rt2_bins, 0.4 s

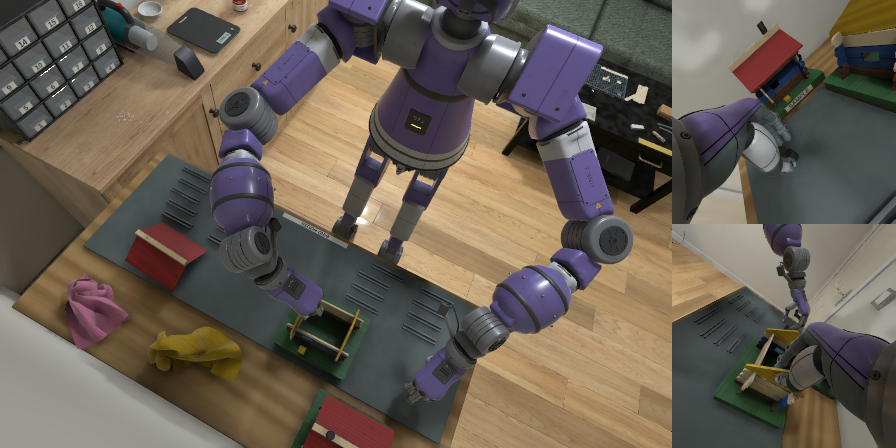R 518 -33 146, -1 7 -100, 1 100 7, 0, tips 15 39 124, 24 53 125, 7 54 125, -10 43 56. L 528 262 45, 7 -2 -100, -96 25 -8, 27, tips 15 -26 124, 24 -68 125, 7 -68 126, -10 -40 66. Base. Camera 739 54 970, -46 -13 -88, -45 89 11

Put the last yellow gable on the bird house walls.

0 128 128 124 128 128 128 255 128 125 129 128 130 129 128 129 128 128 128 128 128 128 128 128 128 128 183 128 128 128 128 128 128 128 128 128 128 128 128 128 128 128
